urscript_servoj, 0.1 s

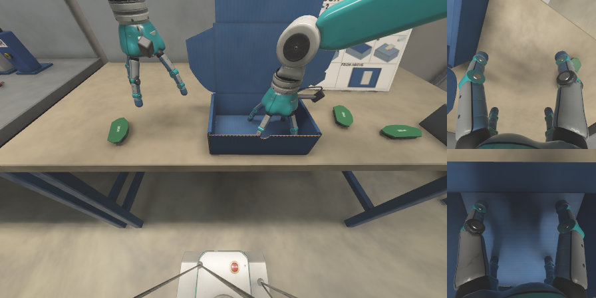R joints 71 30 -94 77 81 -62 -72, 473 -136 812, 0 0 -100, -71 71 0, 126, tips 0 -73 123, 73 0 123, 0 73 123, -73 0 123. L joints 61 33 -56 79 -113 93 -146, 513 167 922, 0 0 -100, -95 30 0, 126, tips 0 73 123, 73 0 123, 0 -73 123, -73 0 123. Torso joints 519. Base. Head 0 50. Camera 152 0 1109, 64 0 -77, 0 -100 0
servoj([1.2412, 0.5313, -1.6353, 1.3364, 1.4161, -1.0869, -1.2546]) # right
rq_move(0) # right
set_thumb([0.000, -0.073, 0.123]) # right
set_index([0.073, 0.000, 0.123]) # right
set_middle([0.000, 0.073, 0.123]) # right
set_ring([-0.073, 0.000, 0.123]) # right
servoj([1.0651, 0.5710, -0.9832, 1.3781, -1.9689, 1.6166, -2.5439]) # left
rq_move(0) # left
set_thumb([0.000, 0.073, 0.123]) # left
set_index([0.073, 0.000, 0.123]) # left
set_middle([0.000, -0.073, 0.123]) # left
set_ring([-0.073, 0.000, 0.123]) # left
set_torso([0.519])
set_base([0.000, 0.000, 0.0000])
set_head([0.0004, 0.8740])

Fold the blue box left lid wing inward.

servoj([1.2257, 0.5250, -1.6418, 1.3204, 1.4099, -1.0722, -1.2632]) # right
rq_move(16) # right
set_thumb([0.000, -0.071, 0.123]) # right
set_index([0.067, 0.000, 0.125]) # right
set_middle([0.000, 0.069, 0.124]) # right
set_ring([-0.072, 0.000, 0.123]) # right
servoj([1.1009, 0.5484, -0.9672, 1.2413, -1.9637, 1.6050, -2.5065]) # left
set_thumb([0.000, 0.074, 0.123]) # left
set_index([0.072, 0.000, 0.123]) # left
set_middle([0.000, -0.073, 0.122]) # left
